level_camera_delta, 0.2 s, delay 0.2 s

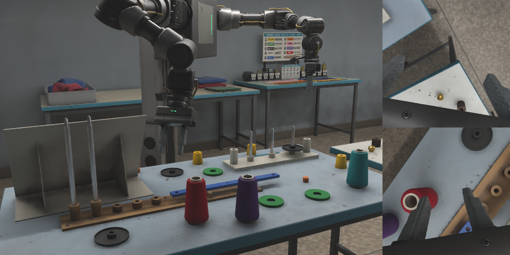R -62 285 978, -15 89 -43, -95 -1 33, 45. L 571 212 1763, 0 100 0, 35 0 94, 110. Camera 485, 0 22 98, 100 2 0

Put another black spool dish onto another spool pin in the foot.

R428505438499516499500 L500500500500500500500
